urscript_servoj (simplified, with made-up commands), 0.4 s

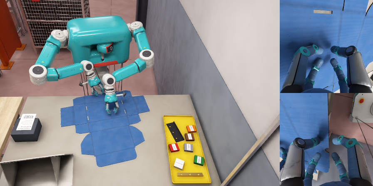R joints 71 45 -82 137 49 -77 -21, 327 -82 15, 31 26 -92, -66 75 0, 39, tips 0 -27 123, 27 0 123, 0 26 123, -27 0 123. L joints 85 14 -82 78 -121 75 128, 526 -40 19, 44 -3 -90, 67 68 31, 28, tips 0 22 123, 19 0 122, 0 -19 122, -22 0 123. Torso joints 431. Base. Camera 1394 -240 1061, -66 29 -70, 34 94 7
right: servoj([1.2379, 0.7836, -1.4284, 2.3958, 0.8537, -1.3388, -0.3612])
right: rq_move(175)
right: set_thumb([0.000, -0.027, 0.123])
right: set_index([0.027, 0.000, 0.123])
right: set_middle([0.000, 0.026, 0.123])
right: set_ring([-0.027, 0.000, 0.123])
left: servoj([1.4909, 0.2482, -1.4315, 1.3540, -2.1149, 1.3052, 2.2351])
left: rq_move(199)
left: set_thumb([0.000, 0.022, 0.123])
left: set_index([0.019, 0.000, 0.122])
left: set_middle([0.000, -0.019, 0.122])
left: set_ring([-0.022, 0.000, 0.123])
set_torso([0.431])
set_base([0.000, 0.000, 0.0000])

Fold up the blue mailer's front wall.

right: servoj([1.2364, 0.7844, -1.4296, 2.3902, 0.8567, -1.3328, -0.3665])
right: set_thumb([0.000, -0.027, 0.124])
right: set_middle([0.000, 0.027, 0.123])
left: servoj([1.4710, 0.2355, -1.4463, 1.3307, -2.1265, 1.2857, 2.2303])
left: rq_move(191)
left: set_thumb([0.000, 0.022, 0.124])
left: set_index([0.024, 0.000, 0.124])
left: set_middle([0.000, -0.023, 0.124])
left: set_ring([-0.021, 0.000, 0.123])
set_base([0.000, 0.000, -0.0005])
